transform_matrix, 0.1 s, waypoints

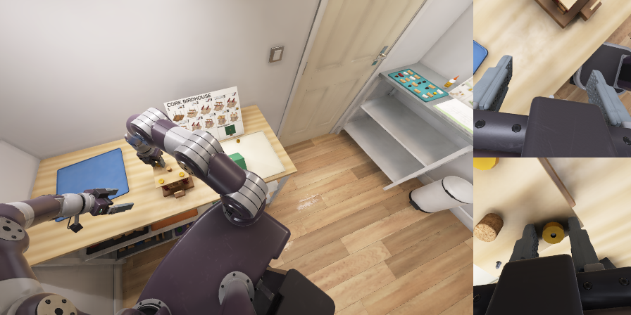R 562 -146 130, 0 0 -100, 84 54 0, 40. L 491 62 209, 2 -48 -88, -100 -4 0, 94. Base. Head -52 59. Camera -14 -54 891, 32 -41 -85, -79 -61 0
right matrix: -0.543 0.839 0.001 0.562 0.839 0.543 -0.004 -0.146 -0.004 -0.001 -1.000 0.130; gripper: 0.040
left matrix: 0.032 -0.999 0.017 0.491 -0.878 -0.036 -0.478 0.062 0.478 0.001 -0.878 0.209; gripper: 0.094
base: 0.000 0.000 0.000
head: -0.915 1.021

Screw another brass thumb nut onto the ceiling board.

right matrix: -0.537 0.844 -0.001 0.563 0.844 0.537 0.003 -0.145 0.004 0.001 -1.000 0.132; gripper: 0.020
left matrix: 0.040 -0.999 0.017 0.491 -0.880 -0.043 -0.472 0.061 0.472 0.004 -0.881 0.209
head: -0.906 1.021
